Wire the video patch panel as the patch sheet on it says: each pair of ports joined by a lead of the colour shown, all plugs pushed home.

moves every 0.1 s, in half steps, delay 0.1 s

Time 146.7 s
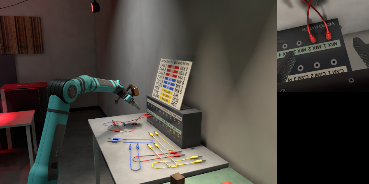C512 R492616662562574526461500592110

R381420518490490518500
R395428514493492515500
R421446509495494511500
R444460506497496507500
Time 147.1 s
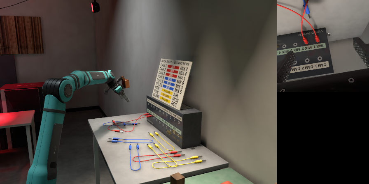C512 R474604665554581525457500590110

R470478503497498505500
hold
hold
hold
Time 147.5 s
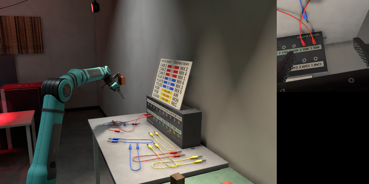C512 R465598666549583524455500589110

hold
R497506492501500498493
R497520487502500496475
R497544479504502493500
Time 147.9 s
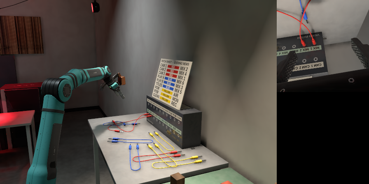C512 R465599666550583525455500589093

R498564472505504489482
R498588463507504486500
R497602456508506484493
R497610452510506483500
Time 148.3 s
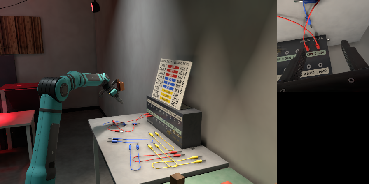C512 R465611661555579526457500590059

R496612452510506483500
R498604455507504484500
R497590462507504485500
R498568471505504489500
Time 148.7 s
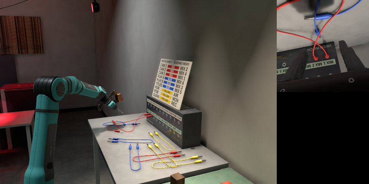C512 R465630654564572528460500592059

R496548479503502493500
R497524486
R497508492501500498500
hold
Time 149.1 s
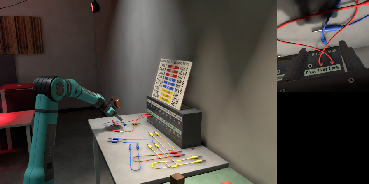C512 R465638651567568529461500592059

hold
hold
R514510504500502500472
R532522511
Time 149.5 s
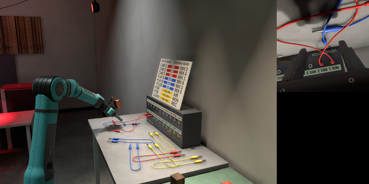C512 R465638650567568529461500592058

R554538521498504499500
R569544526498504499500
R575534528
R575520528
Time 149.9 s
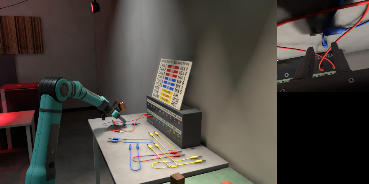C512 R474645654568569526463501593031

R573506527501502498500
R570502525
R558510521
R544518515
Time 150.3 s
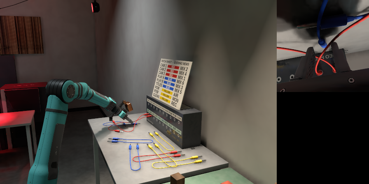C512 R486647659568568526464501593032

R523522507
R510522502
R503514499
hold
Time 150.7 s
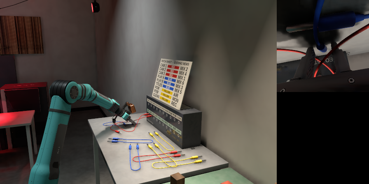C512 R491652661568568526464501593031

hold
hold
R499496497502500501468
hold
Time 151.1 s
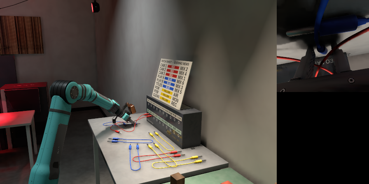C512 R491652661569568526464501593031

hold
hold
hold
hold
R493490497
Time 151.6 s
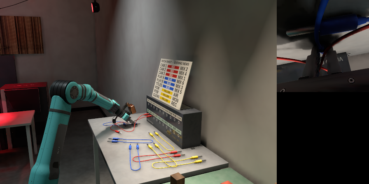C512 R491652661568568526464500593013

R487482495
R472474489
R458468482
R439460474
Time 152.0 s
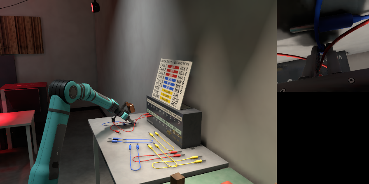C512 R488650660568568526464500593013

R426452469
R423436471
R431420473
R446394484499500497500
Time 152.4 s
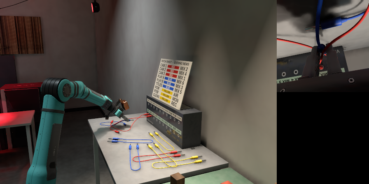C512 R477641655569568527464500593013

R462372492501500496500
R477354500503500493500
R485342505504498491500
R488334508504498489500
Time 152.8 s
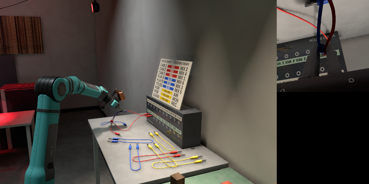C512 R472621654570566526465500594013

R486328510504498489500
R495332509505500487500
R500336511505500487500
R498336510505500487500
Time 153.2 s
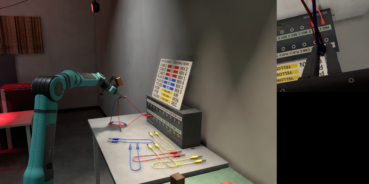C512 R470594656574561528464501593013

R496334509507500488500
R496334509507500488500
R496332509505500487500
R493324508506500485500
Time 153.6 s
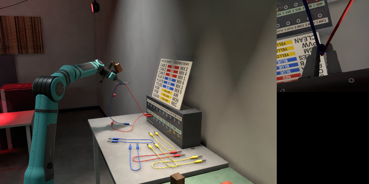C512 R472569659577557530464500593014

R481308504507498481500
R474296496510498480500
R485314505507498483500
R493338512506500485500
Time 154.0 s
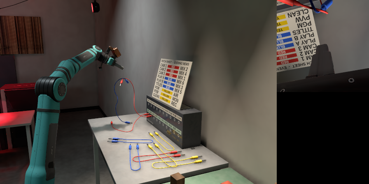C512 R470539660581549532463500593000

R501380518
R500428511
R499468502
hold
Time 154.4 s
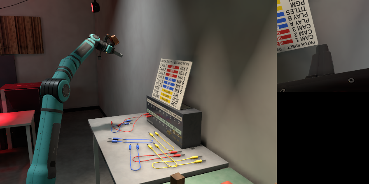C512 R469520662583545533463500593000

hold
R497496497500500500500
R497498497500500500512
R495510496499500502500
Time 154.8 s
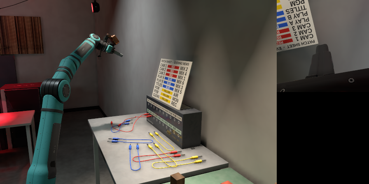C512 R470520662583545533463500593000

R491528494499500504538
R486556492496500509500
R480582490495500513540
R475608488493500519540
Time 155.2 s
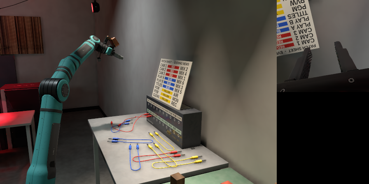C512 R468526662582548532463500593054

R469626486491500522540
R465638484490500524522
R465642484490500524505
R465642484492500525500
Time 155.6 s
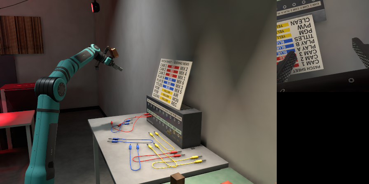C512 R464548660575559530463500593110

R465642484490500524500
R467630485491500522500
R471612486492500520500
R478584489493500517500
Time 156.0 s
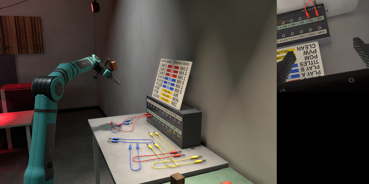C512 R458572658567569526463500593110

R484558492496500511500
R491530494
hold
R497500497
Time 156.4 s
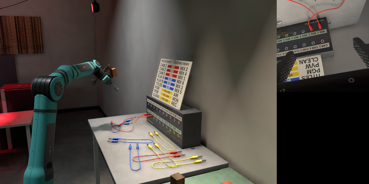C512 R456582657563574525463500593110

hold
hold
R502508501500498500495
R504524506502496501480
R512550513503492499500
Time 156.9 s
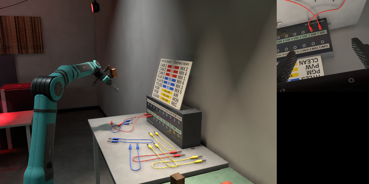C512 R456583657562574525463500593094

R516574519502488496482
R521598526502482496500
R525616533502480495490
R528626535504478495500
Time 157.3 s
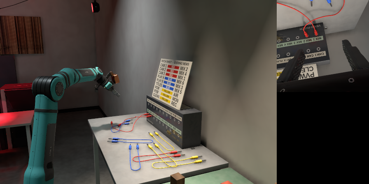C512 R459596661561573530456500590062

R528628537505478496500
R528628536505476496500
R528626535503476495500
R524616532503478495500
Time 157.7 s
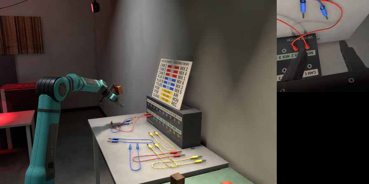C512 R465619668559571540444500583061

R522602528502482497500
R516574519504486498500
R510552513503490500500
R505526507
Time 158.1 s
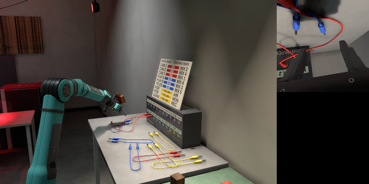C512 R468635672556569546437500577061

hold
hold
hold
R508508507501500498470
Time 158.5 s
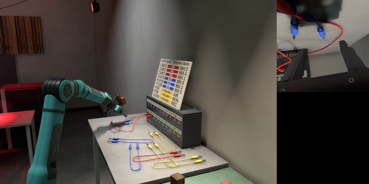C512 R469639673555569548435499576061

R518520516
R530538526
R536548528
R532548525
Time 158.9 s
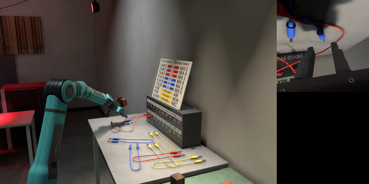C512 R472643676555568548435500576031

R523544517
R511532509
R506524505
R502512501498500499500
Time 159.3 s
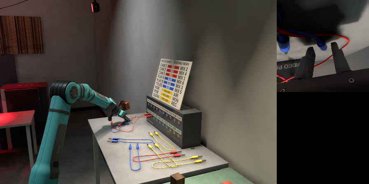C512 R476651680555568548435500576031

R500504500
hold
hold
R500496497501500498468
hold
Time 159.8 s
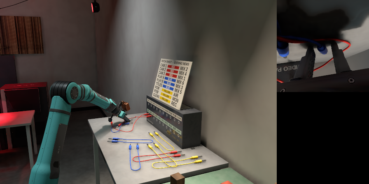C512 R477652680556568547435500576031

hold
hold
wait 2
R498486499
R498472499
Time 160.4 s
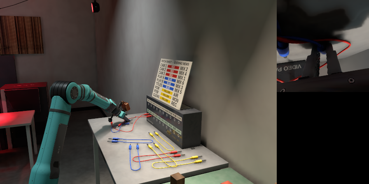C512 R477652680556568548435500576013

R498444499
R498420496
R500390494503502497500
R501368493504504495500
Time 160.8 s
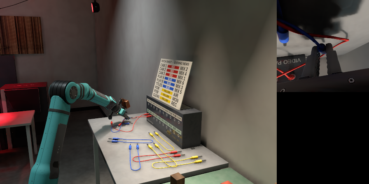C512 R477645680556568548435500576013

R502348491507506492500
R502340488506508492500
R503338487508508491500
R501336486508508491500
